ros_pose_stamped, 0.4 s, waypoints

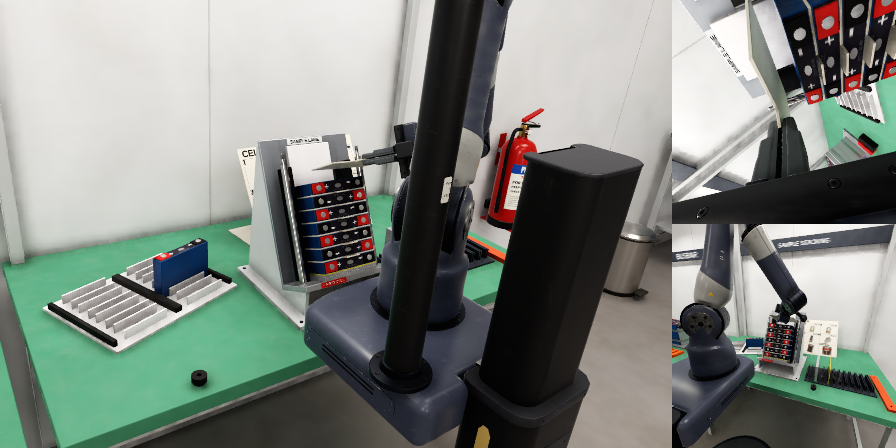R 378 -135 365, 79 50 -36, -45 6 -89, 2. Base. Camera -484 636 704, 71 -58 -40, -60 -80 8
pose: {position: {x: 0.3781, y: -0.1351, z: 0.3648}, orientation: {x: -0.657, y: 0.498, z: -0.196, w: 0.531}}
gripper: {position: 0.0018}
base: {forward: 0.0000, left: 0.0000, turn_left: 0.000}

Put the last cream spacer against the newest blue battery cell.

pose: {position: {x: 0.3814, y: -0.1128, z: 0.3551}, orientation: {x: -0.673, y: 0.477, z: -0.196, w: 0.531}}
gripper: {position: 0.0000}
